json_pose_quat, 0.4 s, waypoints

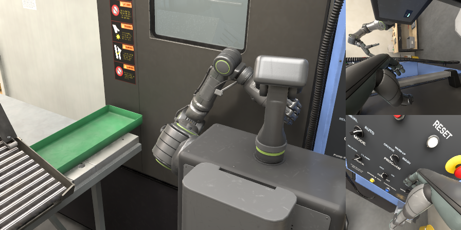R 337 -368 1290, 0 0 -100, 100 0 0, 114, tips 18 -13 147, 25 124 148, 5 125 149, -15 125 145, -33 123 122. L 486 111 1178, 60 -44 -67, 59 81 0, 72, tips 18 -11 148, 25 -101 149, 5 -101 149, -15 -101 145, -33 -104 130. Camera -669 -224 1754, 75 49 -45, 55 -84 0
{"right": {"position": [0.337, -0.368, 1.290], "rotation": [0.001, -0.707, -0.707, 0.001], "gripper": 0.114, "thumb": [0.018, -0.013, 0.147], "index": [0.025, 0.124, 0.148], "middle": [0.005, 0.125, 0.149], "ring": [-0.015, 0.125, 0.145], "little": [-0.033, 0.123, 0.122]}, "left": {"position": [0.486, 0.111, 1.178], "rotation": [0.386, 0.283, 0.869, -0.125], "gripper": 0.072, "thumb": [0.018, -0.011, 0.148], "index": [0.025, -0.101, 0.149], "middle": [0.005, -0.101, 0.149], "ring": [-0.015, -0.101, 0.145], "little": [-0.033, -0.104, 0.130]}}

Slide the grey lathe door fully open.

{"right": {"position": [0.338, -0.368, 1.290]}, "left": {"gripper": 0.061, "thumb": [0.018, -0.016, 0.148], "index": [0.025, -0.096, 0.149], "middle": [0.005, -0.095, 0.149], "ring": [-0.015, -0.096, 0.145], "little": [-0.032, -0.097, 0.130]}}
